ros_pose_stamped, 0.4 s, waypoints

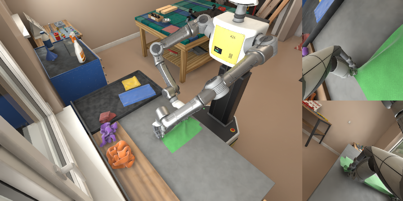R 504 61 25, -1 46 -89, -1 89 46, 0, tips 16 37 134, 25 51 135, 6 52 135, -11 52 131. L 743 69 23, 13 45 -88, -1 89 45, 0, tips 17 -43 135, 25 -56 136, 7 -55 135, -11 -52 132. Base. Camera 1138 607 1061, -37 -59 -72, -81 59 -7
right_pose: {position: {x: 0.5042, y: 0.0612, z: 0.0254}, orientation: {x: 0.006, y: -0.972, z: -0.236, w: 0.001}}
right_gripper: {position: 0.0000}
right_thumb: {thumb_x: 0.0164, thumb_y: 0.0373, thumb_z: 0.1340}
right_index: {index_x: 0.0246, index_y: 0.0510, index_z: 0.1347}
right_middle: {middle_x: 0.0063, middle_y: 0.0515, middle_z: 0.1354}
right_ring: {ring_x: -0.0112, ring_y: 0.0518, ring_z: 0.1312}
left_pose: {position: {x: 0.7431, y: 0.0690, z: 0.0230}, orientation: {x: 0.013, y: 0.970, z: 0.232, w: 0.065}}
left_gripper: {position: 0.0000}
left_thumb: {thumb_x: 0.0173, thumb_y: -0.0434, thumb_z: 0.1347}
left_index: {index_x: 0.0251, index_y: -0.0557, index_z: 0.1361}
left_middle: {middle_x: 0.0068, middle_y: -0.0552, middle_z: 0.1354}
left_ring: {ring_x: -0.0110, ring_y: -0.0517, ring_z: 0.1317}
base: {forward: 0.0000, left: 0.0000, turn_left: 0.000}

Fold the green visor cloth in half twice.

right_pose: {position: {x: 0.5047, y: 0.0466, z: 0.0276}, orientation: {x: 0.005, y: -0.970, z: -0.244, w: 0.001}}
right_gripper: {position: 0.0318}
right_thumb: {thumb_x: 0.0144, thumb_y: 0.0254, thumb_z: 0.1340}
right_index: {index_x: 0.0251, index_y: 0.0765, index_z: 0.1354}
right_middle: {middle_x: 0.0068, middle_y: 0.0715, middle_z: 0.1342}
right_ring: {ring_x: -0.0112, ring_y: 0.0732, ring_z: 0.1314}
left_pose: {position: {x: 0.7430, y: 0.0550, z: 0.0258}, orientation: {x: 0.010, y: 0.971, z: 0.233, w: 0.059}}
left_gripper: {position: 0.0353}
left_thumb: {thumb_x: 0.0144, thumb_y: -0.0233, thumb_z: 0.1335}
left_index: {index_x: 0.0245, index_y: -0.0783, index_z: 0.1351}
left_middle: {middle_x: 0.0065, middle_y: -0.0745, middle_z: 0.1351}
left_ring: {ring_x: -0.0116, ring_y: -0.0753, ring_z: 0.1316}
base: {forward: -0.0001, left: 0.0000, turn_left: 0.000}
